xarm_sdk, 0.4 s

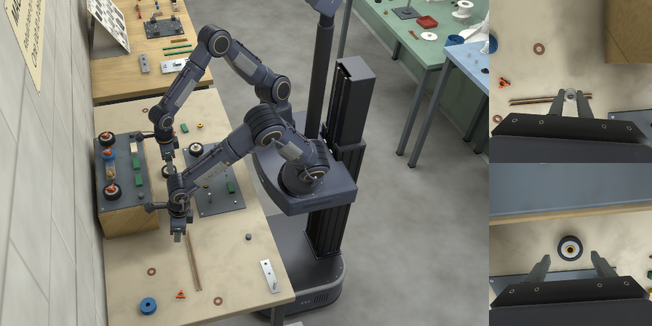R 503 -69 56, -1 0 -100, 0 -100 0, 79. L 526 275 73, 12 -2 -99, -18 -98 0, 23. Camera 551 1184 1304, -18 -68 -71, -97 26 0
right.set_servo_cartesian([502.6, -68.6, 56.4, 179.8, 0.4, 0.0])
right.set_gripper_position(613)
left.set_servo_cartesian([526.4, 274.8, 72.6, -179.8, -7.2, -10.2])
left.set_gripper_position(179)

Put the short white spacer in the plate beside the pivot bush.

right.set_servo_cartesian([507.1, -69.0, 50.2, 180.0, 0.0, 0.0])
left.set_servo_cartesian([458.0, 205.4, 82.8, -179.9, -6.9, -10.2])
left.set_gripper_position(3)
